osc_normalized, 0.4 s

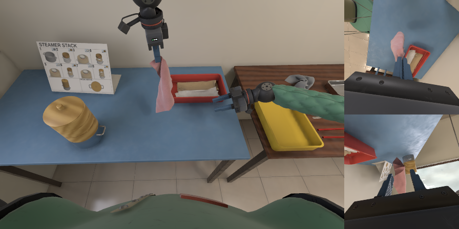R 578 -207 192, 0 91 -41, -100 0 0, 45. L 622 52 411, 5 -5 -100, 98 17 4, 2. Base. Head 0 55. Camera 135 -3 753, 57 0 -82, 0 -100 0

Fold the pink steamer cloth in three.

[0.000, 0.000, 0.000, 0.000, 0.000, 0.000, 0.18, -0.232, -0.203, 0.069, 0.077, 0.062, -0.244, 1.00, 0.000, 0.000, 0.000, 0.000, 0.000]
